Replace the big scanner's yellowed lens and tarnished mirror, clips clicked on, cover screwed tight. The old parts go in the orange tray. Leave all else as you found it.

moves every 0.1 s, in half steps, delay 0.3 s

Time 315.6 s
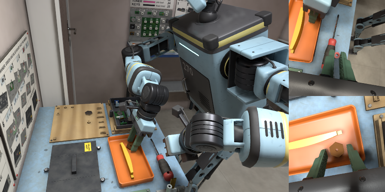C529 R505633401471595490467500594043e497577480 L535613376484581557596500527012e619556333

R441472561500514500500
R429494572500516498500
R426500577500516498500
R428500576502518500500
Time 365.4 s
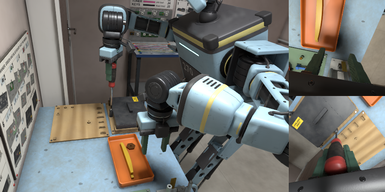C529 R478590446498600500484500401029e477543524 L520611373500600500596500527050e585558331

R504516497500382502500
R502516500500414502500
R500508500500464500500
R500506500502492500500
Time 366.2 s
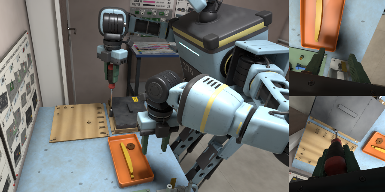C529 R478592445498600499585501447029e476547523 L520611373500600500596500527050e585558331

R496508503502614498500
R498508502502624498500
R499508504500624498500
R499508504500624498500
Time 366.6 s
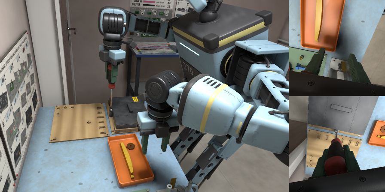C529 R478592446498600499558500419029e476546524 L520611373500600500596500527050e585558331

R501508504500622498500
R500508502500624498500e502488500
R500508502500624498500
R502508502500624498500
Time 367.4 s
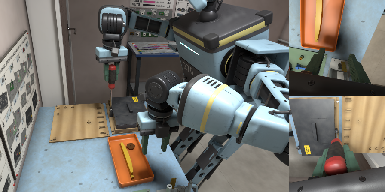C529 R478592447499600502408500461029e477542524 L520611373500600500596500527050e585557331

R504506497500624500500e503484504
R504506497500624500500
R502506498500624498500
R502506498500624498500
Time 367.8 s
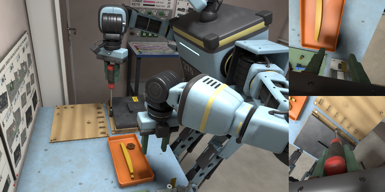C529 R479592447501600502412500547029e477540524 L520611373500600500596500527050e585557331

R501506496500624500500
R501506496500622500500e504482501
R499506496500624498500
R497506496500620498500
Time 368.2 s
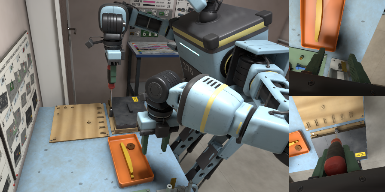C529 R480592447502600500482500598029e478538525 L520611373500600500596500527050e585558331

R497498496500588498500
R500488498
R500484500500476500500
R501490504500418502500e498500500
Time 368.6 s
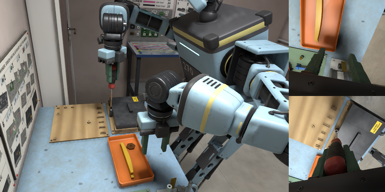C529 R480592446501600499562500578029e479534525 L520611373500600500596500527050e585558331

R501500506500388502500
R499500504500382502500
R498500502500382502500
R498500502500380502500
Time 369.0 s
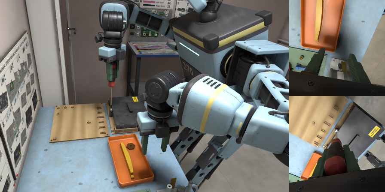C529 R480590447501600499536500593029e479533525 L520611373500600500596500527050e585558331

R498500502500380502500
R498500502500380502500
R496500503500378502500e498510500
R496502501500378502500
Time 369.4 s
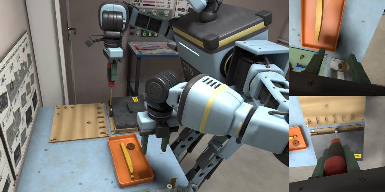C529 R479590447501600501450500587029e478537525 L520611373500600500596500527050e585558331

R496500499500378502500
R496500499500380500500
R498500498500380500500
R498500498500380502500e499506496
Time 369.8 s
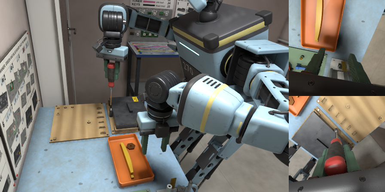C529 R479590447500600502401500515029e477540524 L520611373500600500596500527050e585557331

R497500496500380502500
R497500496500380502500
R499500496500380502500
R502500498500378502500
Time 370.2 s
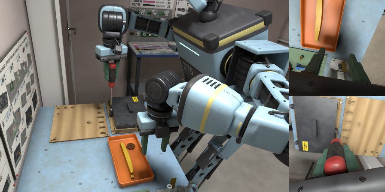C529 R478590447499600501426500432029e477543524 L520611373500600500596500527050e585557331

R502500498500380500500e500502498
R502500498500380500500
R502508498500380502500
R502518498500380502500
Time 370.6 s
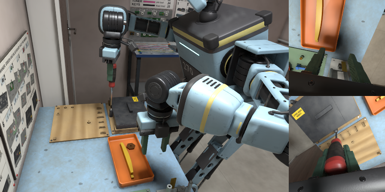C529 R478590446498600500507500400029e477545523 L520611373500600500596500527050e585557331

R502516498500416502500
R502508500500464500500
hold
hold
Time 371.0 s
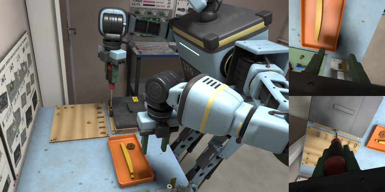C529 R478592446499600499580500440029e476547523 L520611373500600500596500527050e585558331

R498508500502550498500
R496508501502600498500
R496508503500620498500
R499508504500622498500e501490504
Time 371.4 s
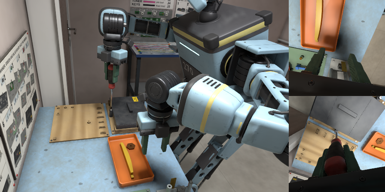C529 R478592446498600498583500444029e476548523 L520611373500600500596500527050e585558331

R499508504500624498500
R498508502500622498500
R500508502500624498500
R501508504500624498500
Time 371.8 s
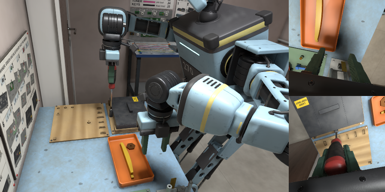C529 R478592446498600500511500401029e476546523 L520611373500600500596500527050e585557331

R503508504500624498500
R502508502500624498500
R502506502500622498500
R502506500500618498500e501490504
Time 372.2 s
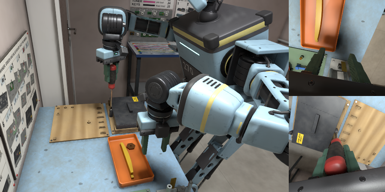C529 R478592447499600501429500429029e477545524 L520611373500600500596500527050e585557331

R504506499500618500500
R504506499500618500500
R502506500500618500500
R502506498500618498500
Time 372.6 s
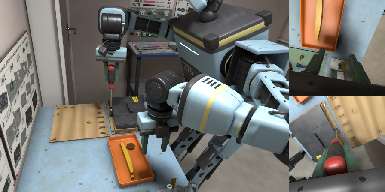C529 R478592447501600502400501509029e477543524 L520611373500600500596500527050e585558331

R502506498500616500500
R502506498500616500500e503484504
R501506496500618500500
R499506496500622498500
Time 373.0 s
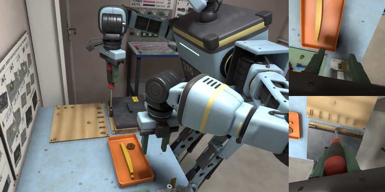C529 R479592447502600501442500581029e477541525 L520611373500600500596500527050e585558331

R499506496500624498500
R499506496500622498500
R499500496502594500500
R500490498502544500500
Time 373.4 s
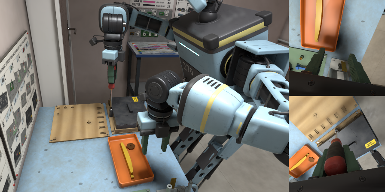C529 R480592447502600499524501597029e478538525 L520611373500600500596500527050e585558331

R500484500500482500500
R501488504500424502500e500500500
R499498504500390502500e498508500
R498500502500380502500
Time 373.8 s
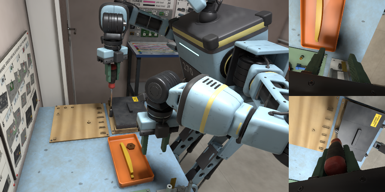C529 R479591446501600499568500574029e478536525 L520611373500600500596500527050e585558331

R499502504500378502500
R499500504500380500500
R498500502500380500500
R498500500500378502500
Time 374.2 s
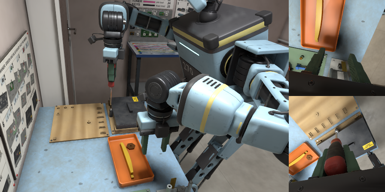C529 R479590447501600500495500600029e478537525 L520611373500600500596500527050e585558331

R496500501500380502500
R496500501500380502500e498508502
R496500501500382502500
R496500501500384502500
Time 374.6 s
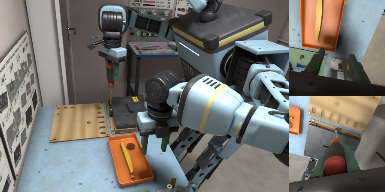C529 R479590447501600501419500558029e477541524 L520611373500600500596500527050e585558331

R498500498500384500500
R498500498500380500500e500506498
R498500498500380502500
R499500496500380502500
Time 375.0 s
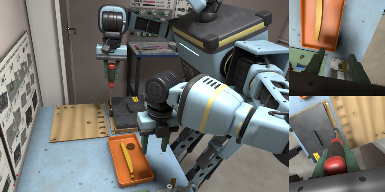C529 R478590447499600502403500475029e477543524 L520611373500600500596500527050e585558331

R499502496500380500500
R499498496500380500500
R500500498500378502500
R502500498500378502500
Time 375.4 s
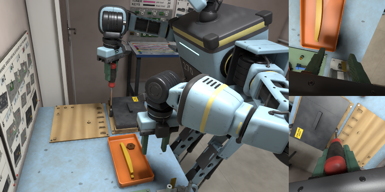C529 R478590447498600501458500409029e477545523 L520611373500600500596500527050e585557331

R504506497500380502500e500502498
R504516497500378502500
R502518498500406502500
R500510500500454500500
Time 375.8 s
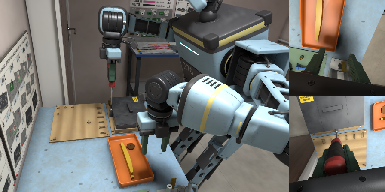C529 R478590446498600499545500411029e476547523 L520611373500600500596500527050e585557331

hold
hold
hold
R498508500502550500500
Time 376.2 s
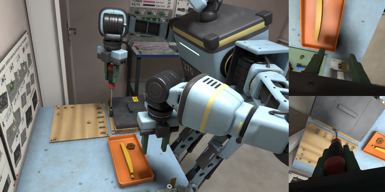C529 R478592446498600498585500447029e476548523 L520611373500600500596500527050e585557331

R498508502502600498500
R496508503500620498500
R497506505500622498500
R499506504500624498500
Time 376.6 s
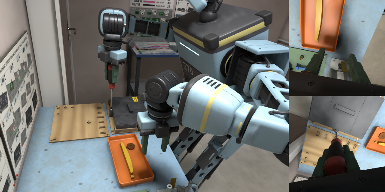C529 R478592446498600499570501428029e476548523 L520611373500600500596500527050e585558331

R498506502500624498500
R500506502500624498500e500492502
R500506502500624498500
R501506504500622498500
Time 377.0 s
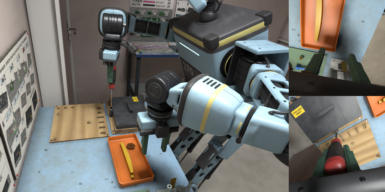C529 R478592447498600500489500401029e476548523 L520611373500600500596500527050e585558331

R500506502500620498500
R502506502500620498500
R502506502500618500500
R504506499500616500500e501490506
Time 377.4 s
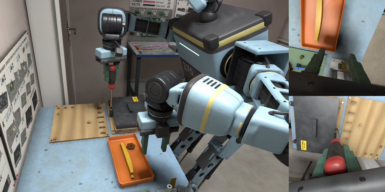C529 R478592447500600502416501446029e476546523 L520611373500600500596500527050e585558331

R502506500500618500500
R502506500500618500500
R502506498500618500500
R502506498500618500500
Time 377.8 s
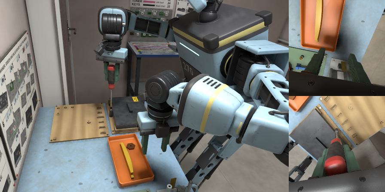C529 R479592447501600502404500527029e477544524 L520611373500600500596500527050e585558331

R502506498500618500500
R500506498500618500500e502486502
R499506496500616500500
R499506496500620500500
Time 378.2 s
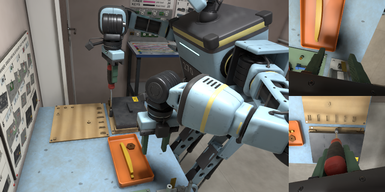C529 R480592447502600500458500591029e477543524 L520611373500600500596500527050e585558331

R497506496500622500500
R497502496500600498500
R498492498500554500500
R500486500500496500500
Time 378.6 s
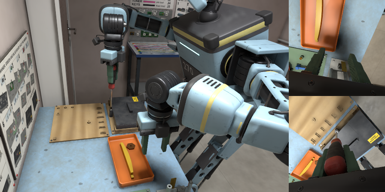C529 R480592446501600499541501591029e477540525 L520611373500600500596500527050e585557331

R500488502500434502500
R501496504500396502500e498508500
R501500504500382502500
R499500504500380502500
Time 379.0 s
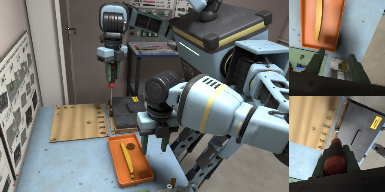C529 R479590446501600498560501580029e478538525 L520611373500600500596500527050e585557331

R498498502500382502500
R496500503500386502500
R498500502500384502500e499506496
R496500503500384502500
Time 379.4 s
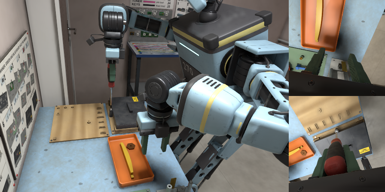C529 R479590447501600500478501597029e477540525 L520611373500600500596500527050e585558331

R496500501500384502500
R496502501500386502500
R498500498500386500500
R498500498500386500500
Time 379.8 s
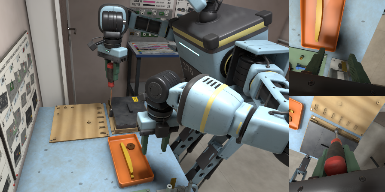C529 R479590447501600501412500547029e477542524 L520611373500600500596500527050e585558331

R498500498500386502500
R498500498500386502500e500502500
R498500498500384502500
R497498496500380502500
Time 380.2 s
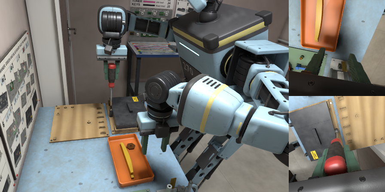C529 R478590447500600501407500464029e476545524 L520611373500600500596500527050e585558331

R499500496500380502500
R501500496500380502500
R502500498500380500500
R502500498502378500500
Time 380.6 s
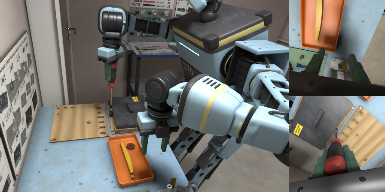C529 R478590447498600501467500406029e476546523 L520611373500600500596500527050e585558331

R502510498500380502500e500504498
R504518497500386502500
R502514500500424502500
hold
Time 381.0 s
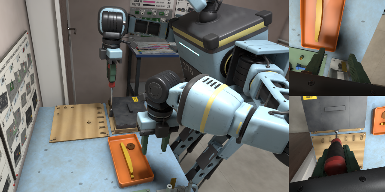C529 R478590446499600500553501415029e476548523 L520611373500600500596500527050e585558331

hold
R498506500502500500500
hold
hold
